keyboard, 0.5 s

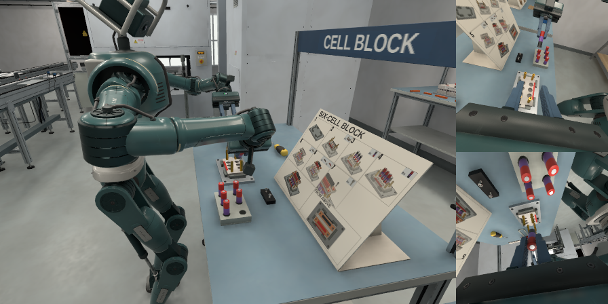R 39 312 677, -14 66 74, -98 0 -18, 17. L 3 284 945, 15 57 -81, -98 0 -18, 34. Base. Camera 484, 0 42 91, 100 1 0

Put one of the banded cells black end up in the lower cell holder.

R> d1 r22 w62 i28 j5 x17 L> d16 r4 s75 k24 l4
